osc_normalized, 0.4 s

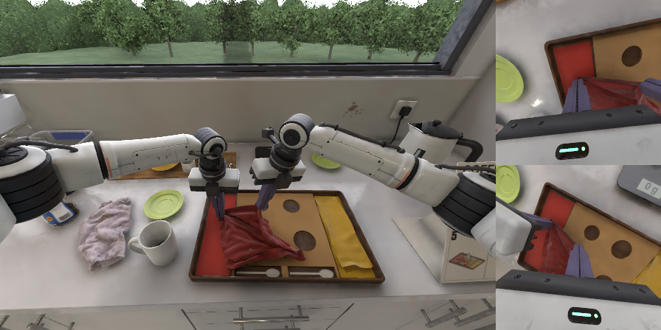R 528 -65 82, 7 24 -97, 28 -94 -21, 1. L 543 63 31, 1 -1 -100, -10 -99 1, 2. Base. Head -3 39. Camera 156 -5 533, 78 -4 -63, -5 -100 0

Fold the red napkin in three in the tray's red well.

[-0.002, -0.023, -0.077, 0.000, 0.000, 0.000, 1.00, 0.000, 0.000, 0.000, 0.000, 0.000, 0.000, 1.00, 0.000, 0.000, 0.000, 0.000, 0.000]
